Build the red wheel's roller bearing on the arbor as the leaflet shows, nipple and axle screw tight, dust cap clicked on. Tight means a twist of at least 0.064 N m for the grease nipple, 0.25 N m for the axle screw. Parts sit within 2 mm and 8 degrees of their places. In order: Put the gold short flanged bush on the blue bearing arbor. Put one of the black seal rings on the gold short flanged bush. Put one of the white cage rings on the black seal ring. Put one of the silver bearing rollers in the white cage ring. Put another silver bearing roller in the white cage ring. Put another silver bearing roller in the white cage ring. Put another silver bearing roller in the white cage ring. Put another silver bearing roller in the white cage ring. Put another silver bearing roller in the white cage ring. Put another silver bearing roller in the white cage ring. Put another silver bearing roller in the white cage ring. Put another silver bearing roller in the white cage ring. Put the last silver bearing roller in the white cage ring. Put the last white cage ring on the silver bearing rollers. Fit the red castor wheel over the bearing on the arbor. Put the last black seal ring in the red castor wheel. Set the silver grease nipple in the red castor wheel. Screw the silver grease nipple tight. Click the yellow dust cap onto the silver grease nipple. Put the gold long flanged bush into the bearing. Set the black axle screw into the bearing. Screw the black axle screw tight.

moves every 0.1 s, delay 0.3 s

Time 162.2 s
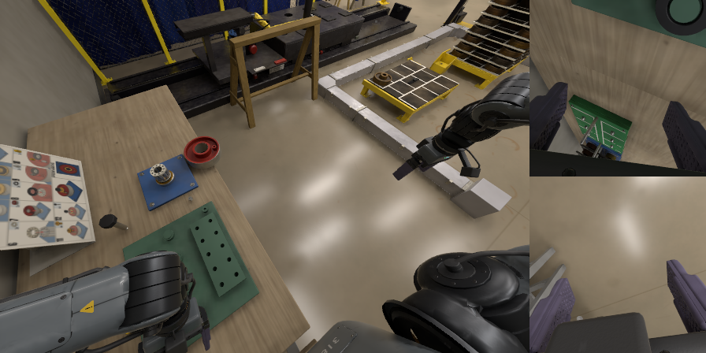C559 R619625330497600506592501539094e631515260 L453631218496581442584534542094e406529222 E466559

R452498515521473500460 L485497564517502507460e517490509
R449498516521473498500 L485499563517501507473e516492510
R446500517521473496500 L484500563517501507500e515496511
R444501518521474493500 L484500563517501507500e514500512
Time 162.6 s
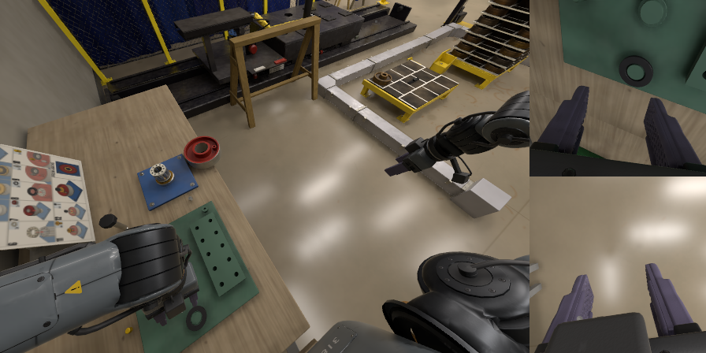C559 R599624339484593534565484574034e638523255 L447630248485593468580531551034e414525225 E466559

R441501518521474492500 L484500564517502507500e514502514
R440501518521475491500 L485501564516502506500e514505515
R441502518521476489500 L485502563516501506500e513507516
R441503518520478488500 L485502563517501507500e513510517
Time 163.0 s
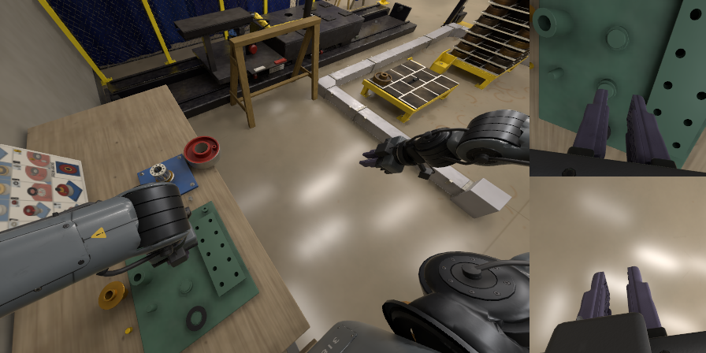C559 R574625347474580553529454584021e640530265 L439630276474596492578526557021e421524230 E466559

R441503518519479487500 L485503564517502507500e513512517
R441503518518480486500 L485504563517502506500e514515518
R442503518518481485500 L484504562517501506500
R442503518517481484500 L484503563517501507500e507527518
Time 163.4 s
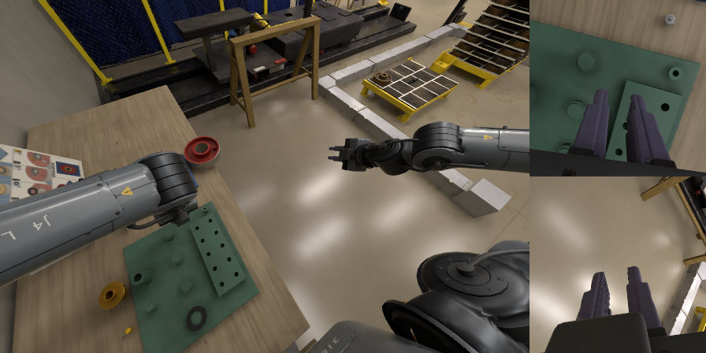C559 R548624352467567566491428569021e638546283 L432629303465593515578519560021e426527237 E466559

R442504518517482484500 L485504563517502507500e500538518
R441504518517482484500 L486506563518502507500e498544517
R441504517516483483500 L485507561518501507500e505542517
R441504517515483482500 L486510560520502507500e507542515
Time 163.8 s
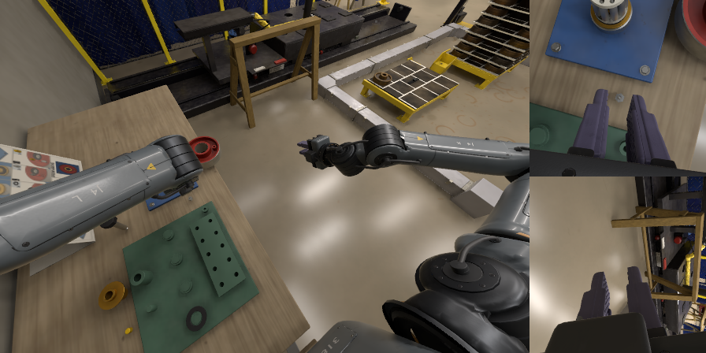C559 R522627362461558572456420540021e627581305 L425632331457582537577512563021e430540246 E466559

R442505517515483481500 L487512556521503508500e506544512
R442506517514483481500 L491519534515502506500e502538507
R442506517513483481500 L497523513508501503500e499528504
R442505518513482480500 L500516503
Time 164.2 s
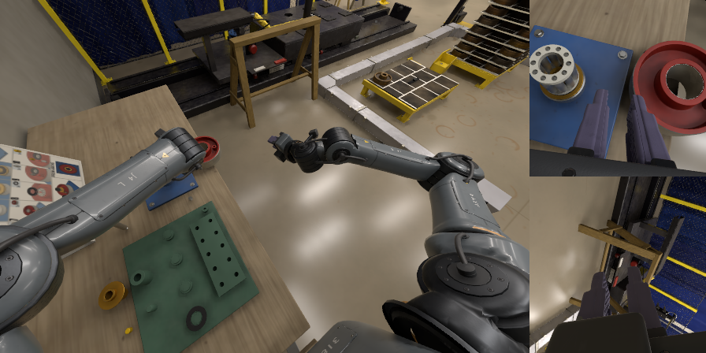C559 R496629370457552574428431507021e606602315 L419635357450563559577502564021e433559252 E466559

R442506518513481479500
R443507518513480479500 L500501500501500500500
R445508518512479478500 L500501500
R451509516511479478500
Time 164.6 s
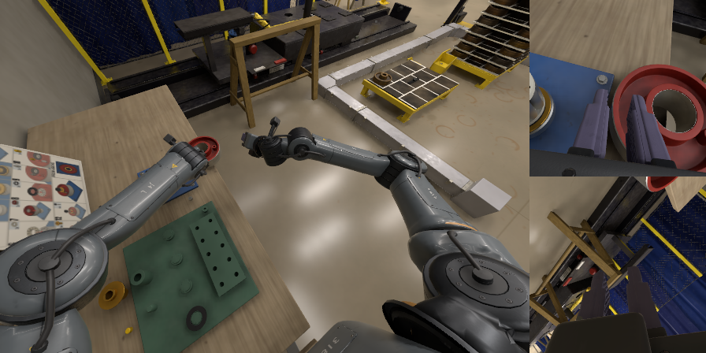C559 R471630376454552572413458475021e583603319 L418640360449558564578500562021e432564252 E466559

R460511513510479479500
R478516508507486486500
R494520504503493494500
R502516501
